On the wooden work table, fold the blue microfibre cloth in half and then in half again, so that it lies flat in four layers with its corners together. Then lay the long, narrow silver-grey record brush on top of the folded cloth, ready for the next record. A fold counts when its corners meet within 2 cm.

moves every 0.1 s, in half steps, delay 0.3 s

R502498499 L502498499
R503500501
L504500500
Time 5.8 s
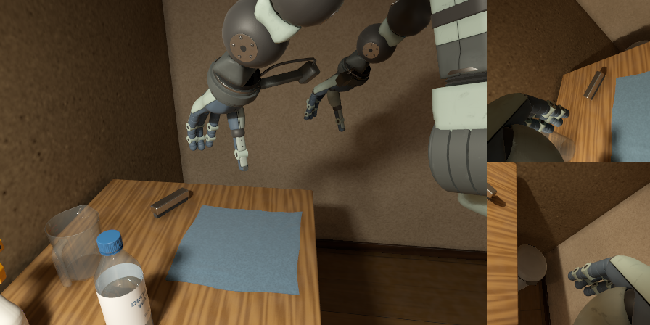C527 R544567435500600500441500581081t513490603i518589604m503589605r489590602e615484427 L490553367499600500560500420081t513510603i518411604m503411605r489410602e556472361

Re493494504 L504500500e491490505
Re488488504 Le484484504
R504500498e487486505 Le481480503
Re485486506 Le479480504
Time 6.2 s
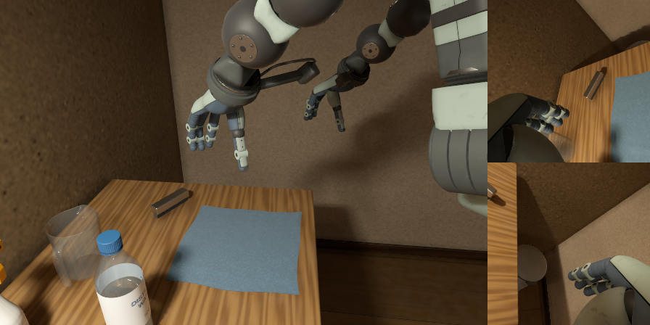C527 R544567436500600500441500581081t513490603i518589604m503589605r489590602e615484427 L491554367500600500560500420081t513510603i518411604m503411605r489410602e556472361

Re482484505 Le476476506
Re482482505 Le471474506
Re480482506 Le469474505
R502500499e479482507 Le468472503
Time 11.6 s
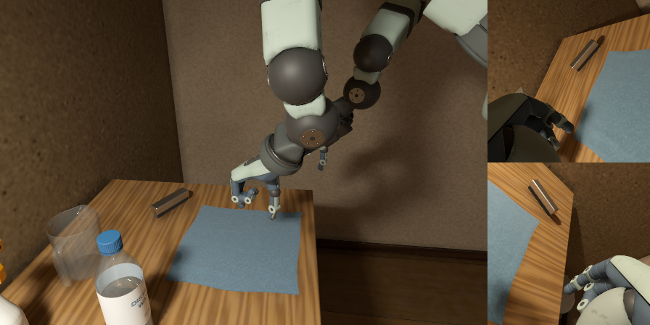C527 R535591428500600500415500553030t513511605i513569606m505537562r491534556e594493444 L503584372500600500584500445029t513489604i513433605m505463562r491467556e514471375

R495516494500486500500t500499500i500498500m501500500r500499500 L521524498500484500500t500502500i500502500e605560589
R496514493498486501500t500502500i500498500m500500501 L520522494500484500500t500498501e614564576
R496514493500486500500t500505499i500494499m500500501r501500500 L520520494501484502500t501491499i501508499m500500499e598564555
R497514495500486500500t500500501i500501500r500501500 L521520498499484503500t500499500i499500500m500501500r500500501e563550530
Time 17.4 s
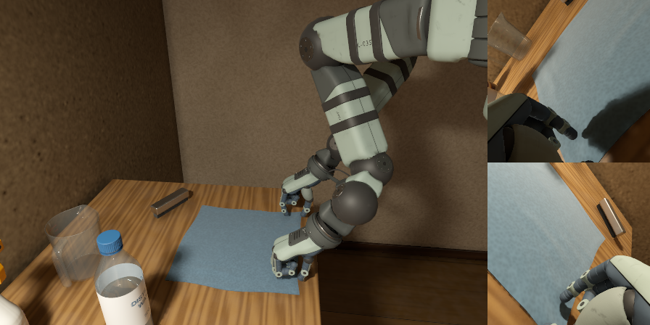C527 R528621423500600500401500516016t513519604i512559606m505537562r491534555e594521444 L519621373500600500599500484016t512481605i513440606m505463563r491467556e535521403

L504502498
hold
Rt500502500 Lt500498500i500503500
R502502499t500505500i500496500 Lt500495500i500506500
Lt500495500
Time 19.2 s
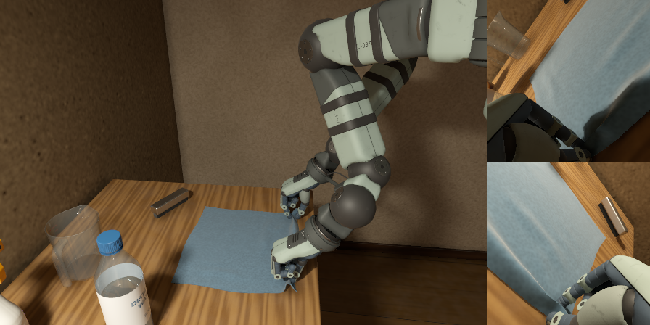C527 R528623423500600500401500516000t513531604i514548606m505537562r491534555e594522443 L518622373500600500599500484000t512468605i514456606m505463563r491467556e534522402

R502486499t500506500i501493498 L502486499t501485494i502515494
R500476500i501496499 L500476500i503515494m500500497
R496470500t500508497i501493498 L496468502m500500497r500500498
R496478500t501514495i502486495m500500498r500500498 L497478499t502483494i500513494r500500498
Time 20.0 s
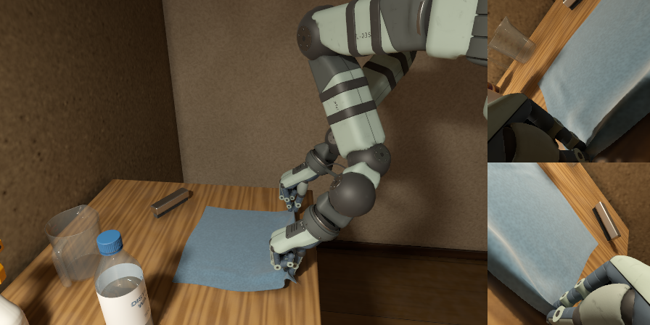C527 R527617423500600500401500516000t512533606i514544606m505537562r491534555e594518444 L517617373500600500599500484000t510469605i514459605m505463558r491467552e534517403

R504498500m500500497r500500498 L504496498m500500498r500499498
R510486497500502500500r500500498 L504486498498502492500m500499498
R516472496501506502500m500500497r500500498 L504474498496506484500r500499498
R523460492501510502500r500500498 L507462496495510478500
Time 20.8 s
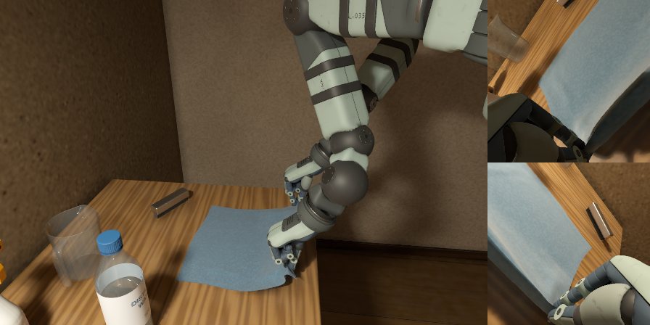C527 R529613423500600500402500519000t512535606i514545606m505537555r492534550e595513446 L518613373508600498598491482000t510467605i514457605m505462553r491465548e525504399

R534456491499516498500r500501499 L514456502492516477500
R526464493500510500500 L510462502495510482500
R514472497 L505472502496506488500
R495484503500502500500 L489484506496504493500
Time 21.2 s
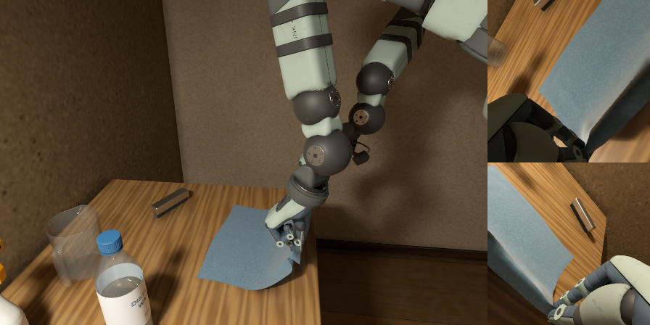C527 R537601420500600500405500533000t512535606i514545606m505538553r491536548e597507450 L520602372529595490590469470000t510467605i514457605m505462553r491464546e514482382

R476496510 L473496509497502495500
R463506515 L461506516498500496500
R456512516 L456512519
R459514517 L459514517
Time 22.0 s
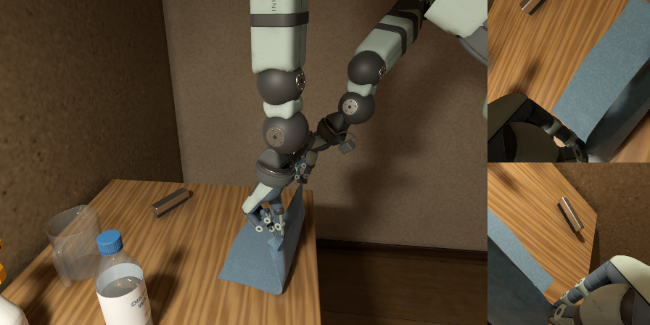C527 R530598423500600500407500537000t512535606i514545606m505538553r491536547e595505448 L511598376539591484584458466000t509467605i514457605m505462553r491464546e512474374

L503498501
hold
hold
hold
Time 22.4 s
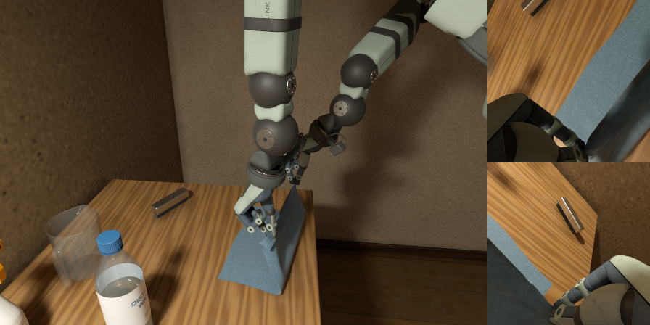C527 R527599424500600500407500537000t512535606i514545606m505538553r491536547e594506446 L508599377539591484584458466000t509467605i514457605m505462553r491464546e511475374

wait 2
Re502508504 Le505502502
hold
R503496501e502506504 Le507500496
Re502508504 L502496499e510500493
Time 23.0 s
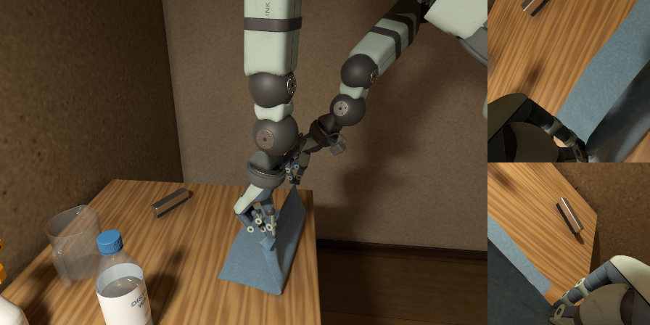C527 R527599424500600500407500537000t512535606i514545606m505538553r491536547e594506447 L508599377539591484584458466000t509467605i514457605m505462553r491464546e511475374

Re504510503 Le511500492
Re503510501 Le513500491
Re504512503 Le517502489
Re504514503 Le519502485
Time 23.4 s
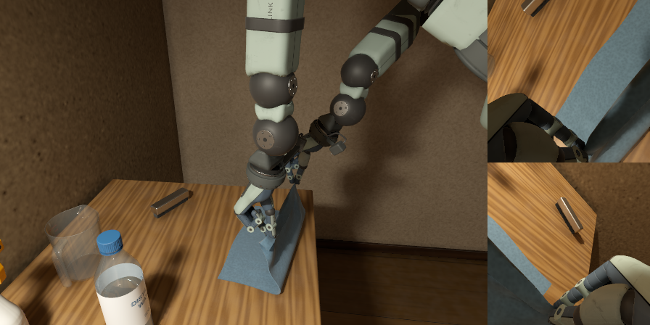C527 R527599424500600500407500537000t512535606i514545606m505538553r491536547e595508447 L508599377539591484584458466000t509467605i514457605m505462553r491464546e513475373

Re505514502 Le521502484
Re505514502 Le523504483
Re505516502 Le525506483
Re505516502 Le525506483
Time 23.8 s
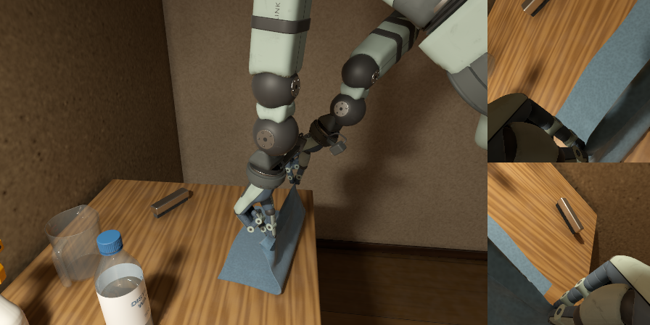C527 R527599424499600500407500537000t512535606i514545606m505538553r491536547e596510448 L508599377539591484584458466000t509467605i514457605m505462553r491464546e517475370

Re504516500 Le525508483
Re506516499 Le527510482
Re506516499 Le527510482
Re506516499 Le526510484
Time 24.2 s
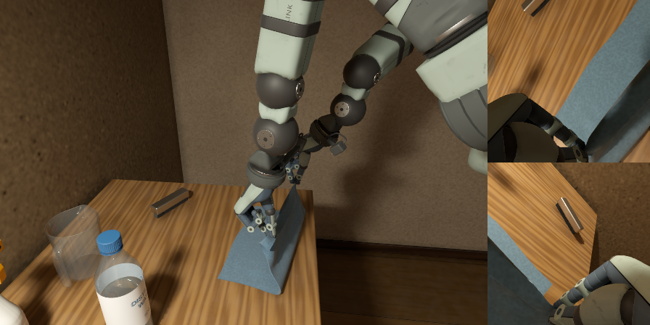C527 R527599424500600500407500537000t512535606i514545606m505538553r491536547e597513449 L508599377539591484584458466000t509467605i514457605m505462553r491464546e522475366

Re504514498 L503500501e522512486
R504500498e504512498 Le519512488
Re504512498 Le513510491
Re502510499 Le511508494
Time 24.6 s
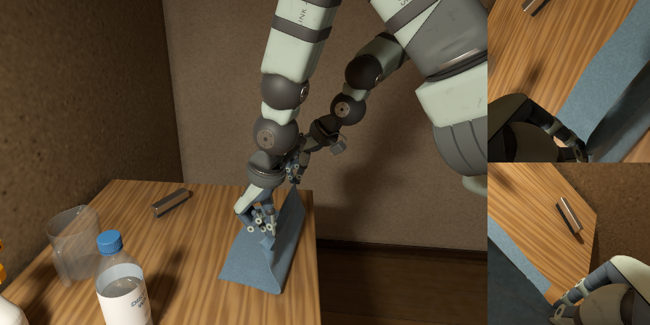C527 R527598424499600500407500537000t512535606i514545606m505538553r491536547e599516449 L508598377539591484584458466000t509467605i514457605m505462553r491464546e528477362

R502500499 L502500499
hold
R503500501
hold
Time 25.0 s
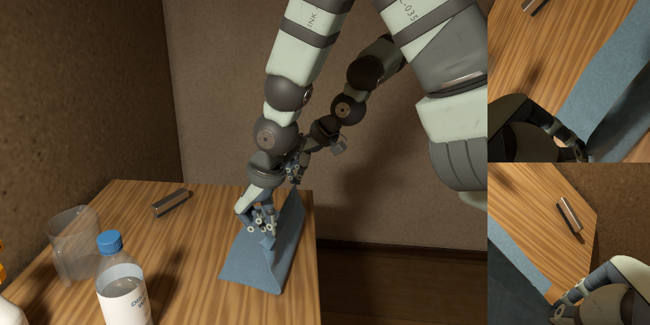C527 R528598424499600500407500537000t512535606i514545606m505538553r491536547e600518448 L508599377539591484584458466000t509467605i514457605m505462553r491464546e532479359

hold
hold
R487514505500498496500 L492514502503498505500
R471530509498496492500 L478530505505494509500
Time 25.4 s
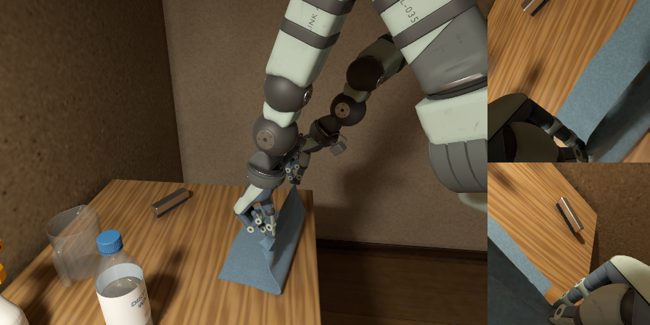C527 R528599424499600500407500537000t512535606i514545606m505538553r491536547e600518448 L508599377539591484584458466000t509467605i514457605m505462553r491464546e532479359

R457542509497494490500 L469542505506494511500
R454548511496494488500 L465548507506494515500
R458550511495496491500 L469550505505494513500
R463550511497496495500 L473550505503496510500
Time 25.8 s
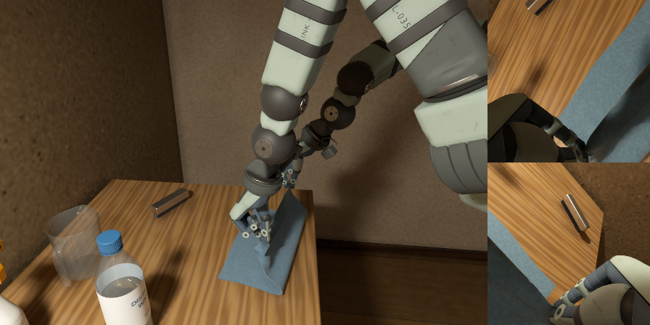C527 R524602425503600499407503536000t512535606i514545606m505538553r491536547e598521447 L506602378536592486586461467000t509467605i514457605m505462553r491464546e529482361

R469546510500496496500 L479546504502498508500
R476538506498498496500 L484538504504498507500
R482530505499498498500 L488528502503498505500
R488520502 L492520502502498504500
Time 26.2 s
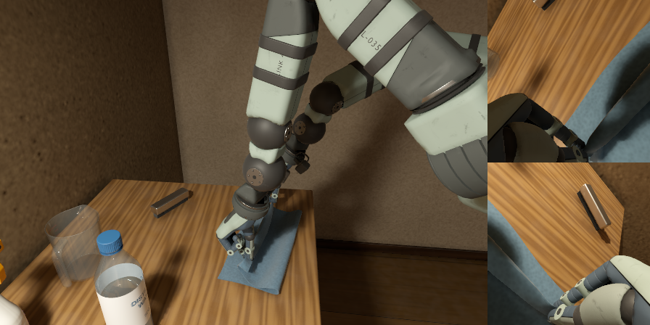C527 R513615428511599497406512532000t512535606i514545606m505538553r491536547e591531440 L497615379528596490591471470000t509467605i514457605m505462553r491464546e520492367

R496510502500500500500 L497510499
hold
hold
hold
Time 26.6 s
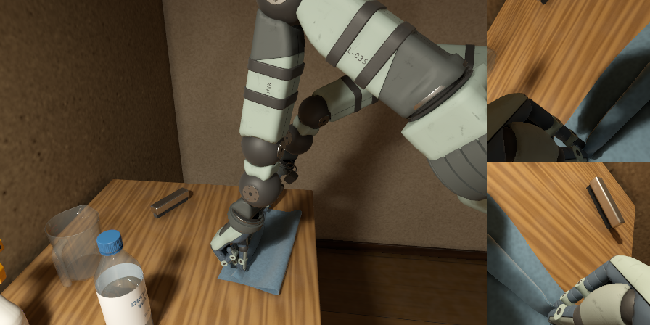C527 R509621429513599496406514531000t512535606i514545606m505538553r491536547e587537435 L494621380525597493592474470000t509467605i514457605m505462553r491464546e516499370

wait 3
R504500500
hold
hold
R498496501t502516495 L498496501
R495494503502500504500t501509497i502490496m500499502r500499502 L493494504t504491497i501507497m500500502r500501502
R492494502504500507500t501495499i500504499m500500505r500499504 L491494505t503504499i499494500m500500505r500501505
R492490502503500510500t501487499i499512499m500498507r500497506 L490490503t503513499i498484500m500502507r500501506
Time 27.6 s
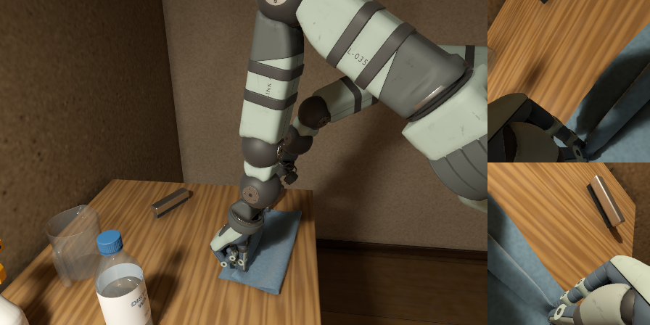C527 R510621429513599496406514531000t512535606i514545606m505538553r491536547e587538435 L494621380525597493592474470000t509467605i514457605m505462553r491464546e515499370

R492480502503500510500t500483499i498514499m500499506r500498506 L490482503502500504500t504514499i499483500r500500506
R495472503504500512500i499512500m500500504 L495472503502500508500i499487500m500500504r500501504
R512470496504500512500t500493500i500505500m500500502r500500503e516484526 L512468498504500516500t500505500i500495500m500500502r500501503
R531470490503500510500t500498500i500501500m500500502 L531468490507500521500m500500502
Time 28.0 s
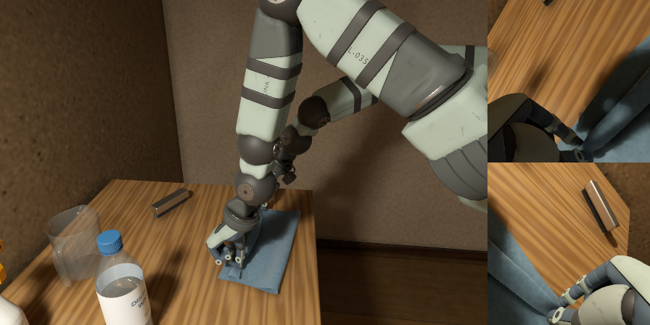C527 R507620430509600498405509531000t513532605i514549605m505537558r492535551e587538435 L492620381525597493592474470000t511470605i513452605m505463557r491465551e516498369

R541476488502500508500 L541476488507500521500m500500502
R541486488502500508500 L541488488506500520500
R536498488501500506500 L536498488507500517500
R528502490500500504500 L530502489505500513500
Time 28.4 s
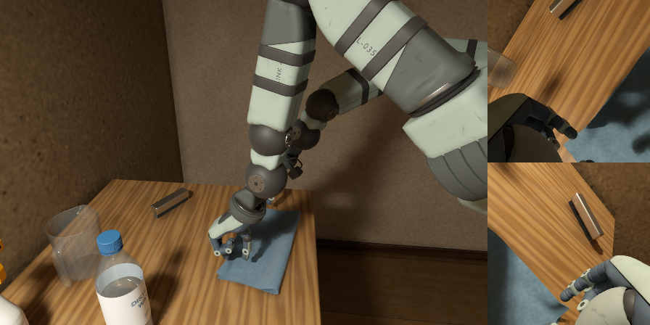C527 R509614429501600500405501531017t513519605i513560605m505536562r492533556e591533440 L493614380514599496594485470016t513481604i513440605m505464561r491466555e520493369

R518502495 L519502493502500508500
R508500498
hold
hold
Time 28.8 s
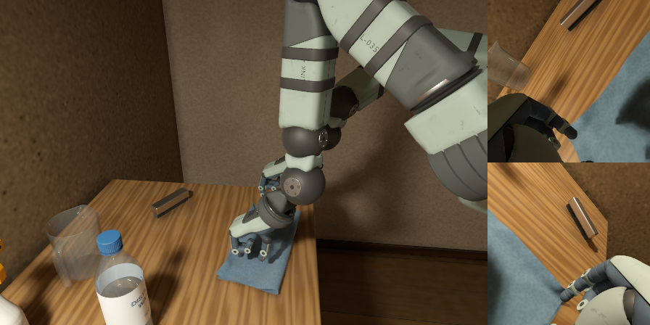C527 R516613427496600501405495531017t513519605i513560605m505536562r492533556e595530446 L501613378501600500595499469016t512481604i513440605m505464563r491466555e524495377

R482504514t500503500i500499500 L502500499500516500500
R464510530501500502500t500506500i500495500 L504500500500534500500
R459516530t500506500i500492500 L504500498502542499500
R462520527t500505500i501490500 L502500499502544499500
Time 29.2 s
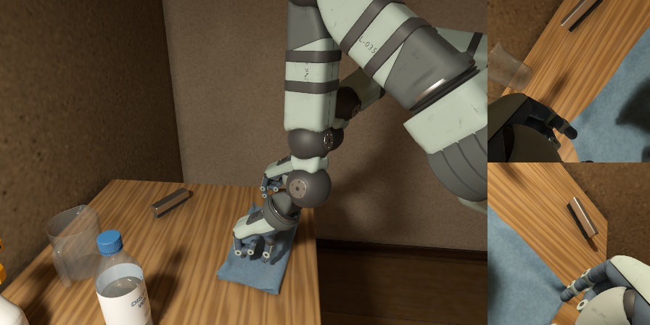C527 R517613426496600501405495531017t513519605i513560605m505536562r492533556e595530446 L501613378500600500595500469016t512481604i513440605m505464563r491466555e525496379

R472524524t500504500i500495500 L502500499500548500500
R481524519t500505500i500496500 L504498503501552502500
R489522513t500503499i500497499 L505498502503554501500
R494518505t501509497i502490497m500500498r500500498 L504498500501554502500
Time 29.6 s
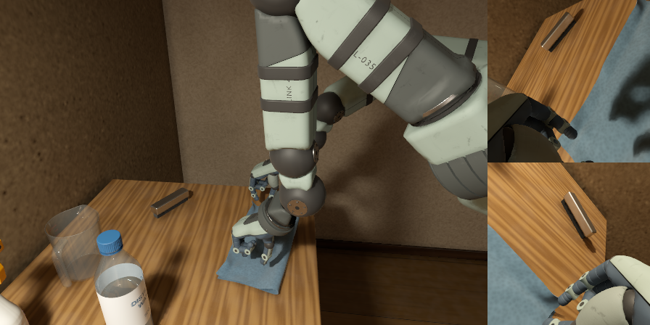C527 R508617433495600502405495531007t513525605i513553605m505536562r492533556e592535443 L501613377501600501583500444016t512481604i513440605m505464563r491466555e511496352

R499512503t500501500i500499500m500501500r500500499 L502498499501554502500
R503508501t500504499i500497499m500500499 L502500499501554502500
R505504497t500507498i501495498m500500498r500501498 L502500499500552500500
R510504497t501510496i502490496r500500497 L502500499500552500500
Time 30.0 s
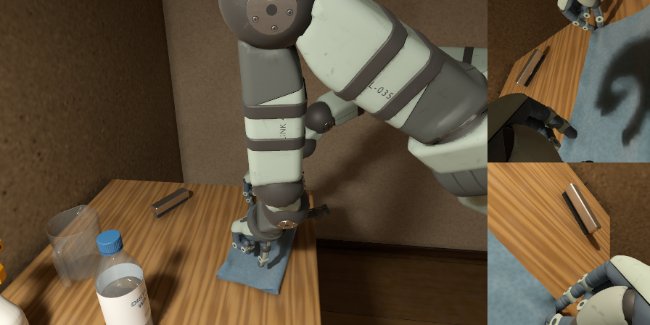C527 R504622436495600502405495531000t513530604i514547604m505536562r492534556e590540440 L502613378500600501554501416016t512481604i513440605m505464563r491466555e507500331

R512502498t501507498i501493498m500500497 L500500500500550500500
R512500496t500504499i500496499m500500497r500500498 L500502500502550499500
R510494497t500502500i500496499r500500498 L502506499502546499500
R508488498t500501500i500497499m500500497r500500498 L504512498500538500500
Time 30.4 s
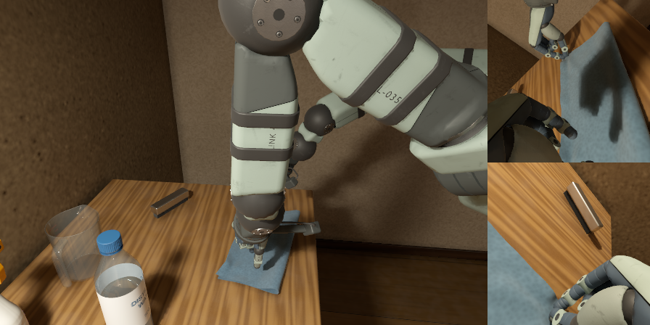C527 R505623436495600502405495531000t513535602i515543603m505537560r492534553e590541440 L502613378500600501516501401016t512481604i513440605m505464563r491466555e507501328

R510470497t501500500i500499499r500500498e505486509 L504512500501530502500
R516452496t500495501i499505501m500500503r500500503e513472516 L503510501501526502500
R531444504r500500505 L502506499500516500500
R544444511
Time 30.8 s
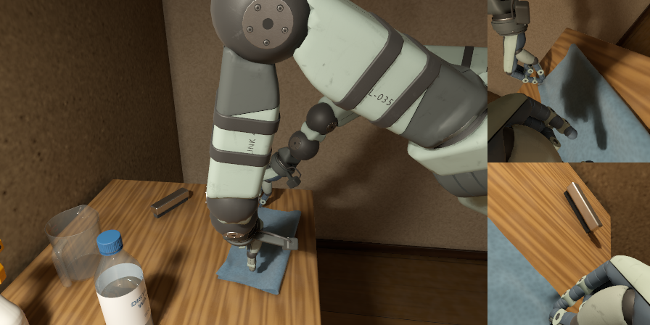C527 R506622435495600502405495531000t512534603i514544604m505537557r492534550e591539441 L501615378501600502482502402016t512481604i513440605m505464563r491466555e505503331

R535462511m500500502r500500503
R515484503m500500502
hold
Rm500500502
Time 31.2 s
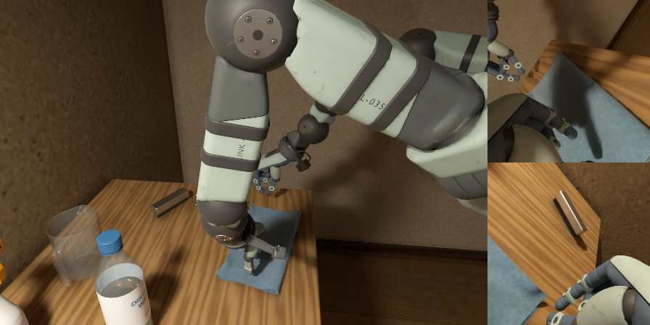C527 R512611436495600502405494531000t512530604i513548605m505537560r492534554e596530447 L501617378501600502469502405016t512481604i513440605m505464563r491466555e504505333

hold
R504498500 L504498500
hold
L504498500
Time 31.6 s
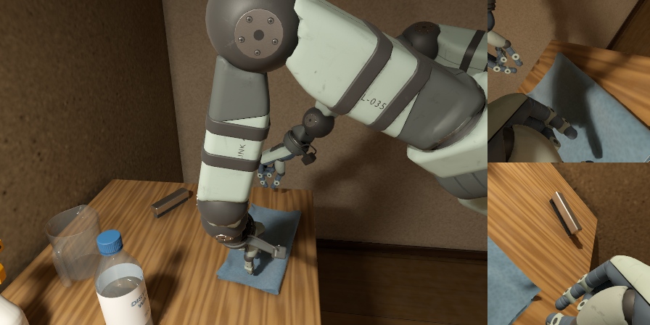C527 R513609437495600502405495531000t512530604i513548605m505536562r492534555e597528449 L501617378501600502470502405016t512481604i513440605m505464563r491466555e504505333

L504498500
hold
hold
R534484505500502496500t500496500i499504500 L501504497
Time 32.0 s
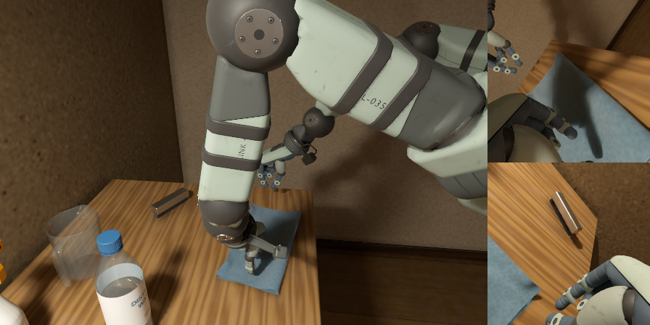C527 R514609437495600502405495531000t512530604i513548605m505536563r492534555e597528449 L502617378501600502470502405016t512481604i513440605m505464563r491466555e504505333

R565468509498504492500t500493500i499508500 L500512496
R579458513496504493500t500490500i499510500 L499512494
R585458512495506491500 L499512494
R588460513496506488500e554462530 L500510496
R590464512496506488500 L502510499
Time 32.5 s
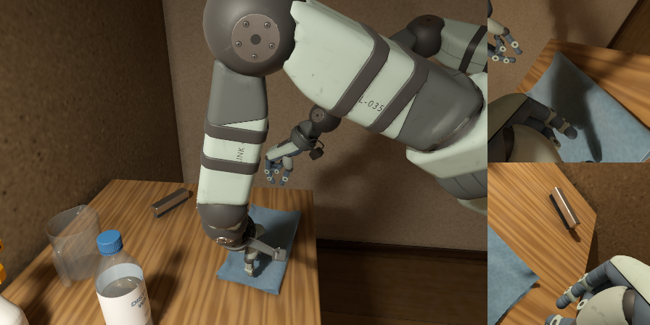C527 R521606438498600501405498533005t512527604i513551605m505537563r492534555e601524452 L501619377501600502470502405016t512481604i513440605m505464563r491466555e503506333

R592472513496506488500 L503510501
R592478513494508488500 L502510499
R595482513494508488500 L502508499
R593484514494506489500 L501510497
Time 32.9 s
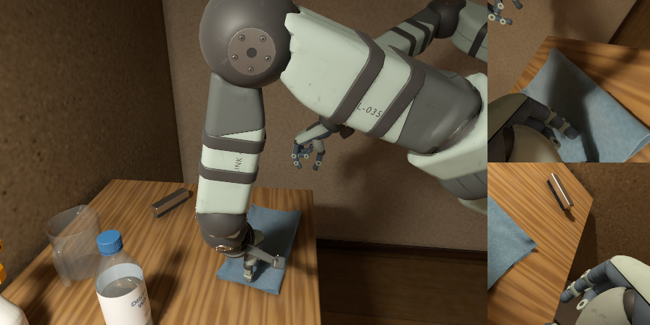C527 R540597441505600498407505537016t512519604i512559605m505537563r492534555e614515459 L501621377501600502470502405016t512481604i513440605m505464563r491466555e502509333

R592486515495506487500e567488519 L501510497
R589486514495506487500 Li500501500
R578486511494506489500
R571488510495506491500 L501510497
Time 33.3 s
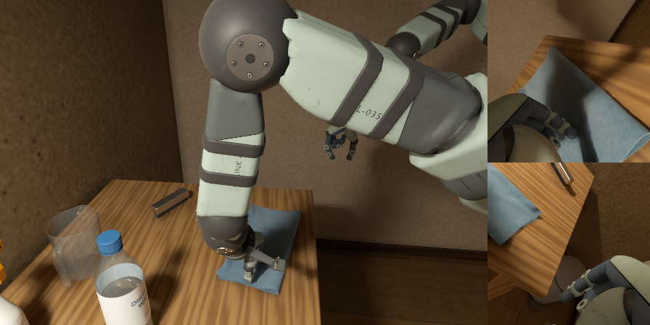C527 R561593444513599494410514541016t512519604i512559605m505537563r492534555e629509464 L501622377500600502470502405016t512481604i513440605m505464563r491466555e501510333

R559490510496506493500
R547492507498504492500 Lt501499501
R526494502
Lt501498501
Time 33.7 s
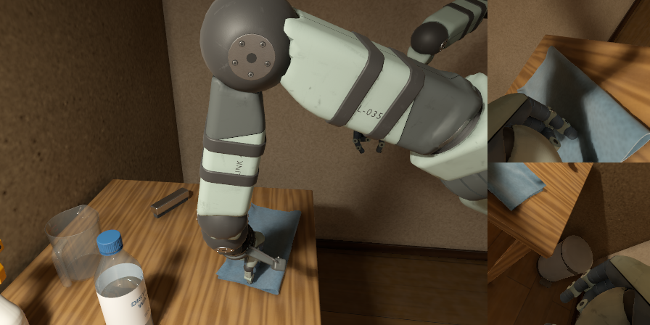C527 R579590446520597489413523545016t512519604i512559605m505537563r492534555e643506467 L501622377500600501470501405017t512481604i513441605m505464563r491466555e501510333

Li499501500
hold
Li499500500
Lt500498500i501500500
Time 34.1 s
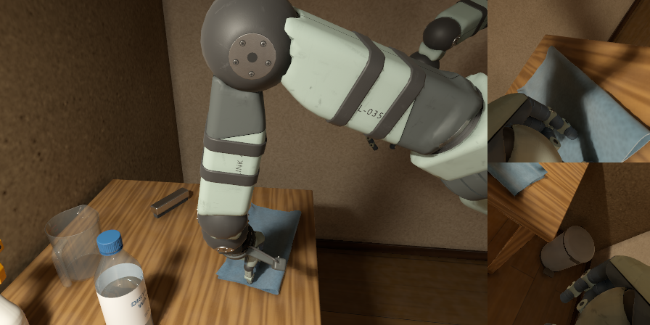C527 R585589447523597488415526546016t512519604i512559605m505537563r492534555e649505467 L501622377500600501470501405016t513481605i513441605m505464563r491466555e501510333

R497500499
Lt500498499
hold
Li499500500
hold
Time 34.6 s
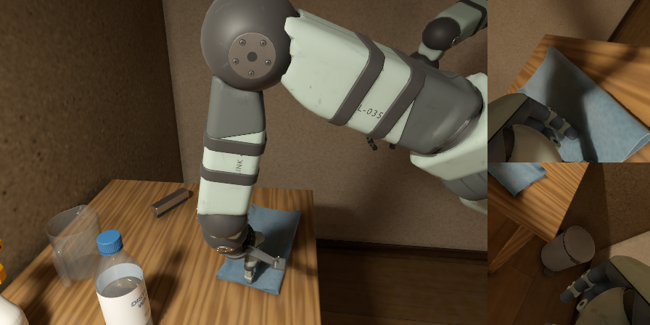C527 R585589447523597488415526546016t512519604i512559605m505537563r492534555e648505467 L501622377500600501470501405016t513481605i513441605m505464563r491466555e501510333

hold
L501506497t500497500i500504500
L501504497t500496500i500505500
L502502499i500506500
Li500506500
Lt500496500i500506500
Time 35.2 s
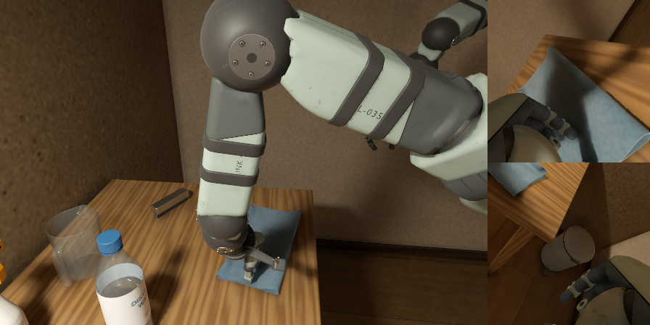C527 R585589447523597488415526546016t512519604i512559605m505537563r492534555e648505467 L501622377500600501470501405016t512481604i513441605m505464563r491466555e501510333

Li501506500
Lt500496500i501507499
Lt500496500i501507499
L501502497t501496500i501506499
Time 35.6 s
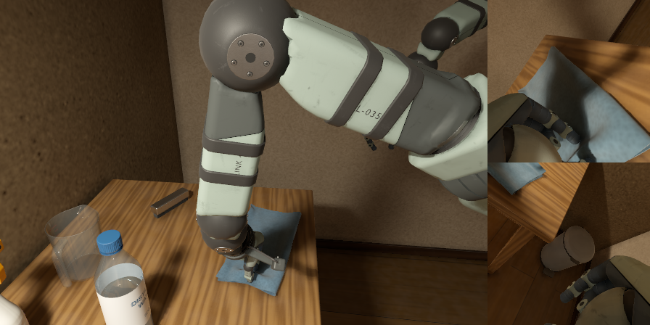C527 R585589447523597488415526546016t512519604i512559605m505537563r492534555e648505467 L501622377500600501470502405010t512478604i513447606m505464563r491466555e501510333

L502500499t500495500i500504500
Lt500495500i500504500
L502498499t500495500i500504499
L504494498t500495500i501505499
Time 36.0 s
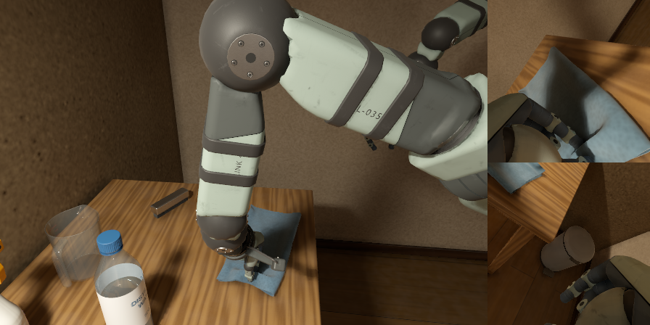C527 R585589447523597488415526546016t512519604i512559605m505537563r492534555e648505467 L501622377500600502470502405004t512475604i514455605m505464563r491466555e501510333

L504486498t500494500i501504499
L504470503t500494500
L505460506t500493500
L505472504t500492499
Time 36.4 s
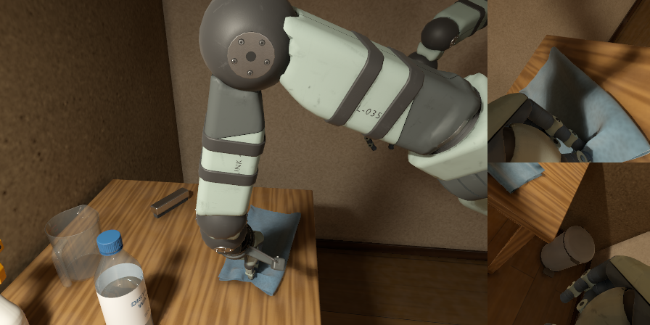C527 R585589447523597488415526546016t512519604i512559605m505537563r492534555e648505467 L501622377501600502470502405000t512471605i514458605m505464563r491466555e502509333

Li500503499
L502498499t501489496i501508497m500500499r500500499
Lt502485495i502513495m500500497r500500497
L502498499t502484494i502514494
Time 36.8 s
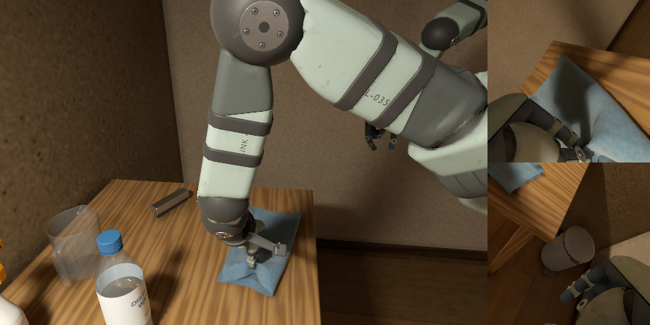C527 R585589447523597488415526546016t512519604i512559605m505537563r492534555e648505467 L501615378500600502470502405000t512469606i514457605m505464563r491466555e505504333

Lt502482494i502514494m500500497
L500498500m500500497r500500498
Lt500481494r500500498
Lm500500497r500500498
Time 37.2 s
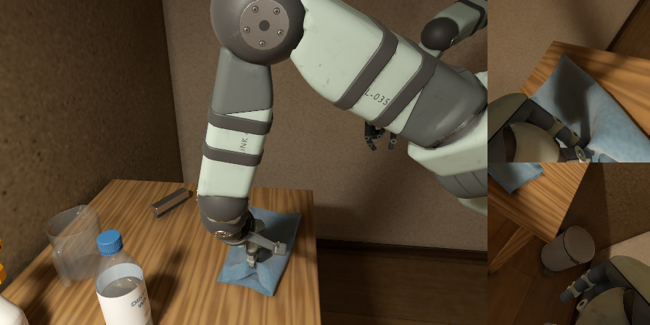C527 R584589447523597488415526546016t512519604i512559605m505537563r492534555e648505467 L501615377501600502470502405000t513469606i516458605m505463560r491466553e505504333

Lr500500498
Lm500500497r500499498
Lr500499498
L501506497m500500498r500499498
L501522493m500499498
